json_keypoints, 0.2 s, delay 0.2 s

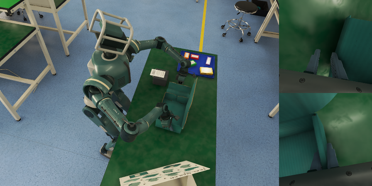R 510 -109 33, 45 1 -89, 3 -100 0, 9. L 471 226 59, 1 -44 -90, 2 -90 44, 27. Base. Camera 529 -867 1215, -21 62 -76, 93 35 3
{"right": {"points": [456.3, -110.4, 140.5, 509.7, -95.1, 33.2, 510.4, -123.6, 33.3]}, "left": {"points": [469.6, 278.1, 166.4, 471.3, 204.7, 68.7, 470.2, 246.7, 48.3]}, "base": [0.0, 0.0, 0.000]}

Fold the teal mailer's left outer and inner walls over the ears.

{"right": {"points": [456.7, -109.0, 131.0, 508.7, -96.2, 22.9, 509.1, -120.7, 23.1]}, "left": {"points": [469.7, 290.7, 145.4, 472.3, 184.4, 80.9, 471.0, 231.9, 35.8]}, "base": [0.0, 0.1, 0.001]}
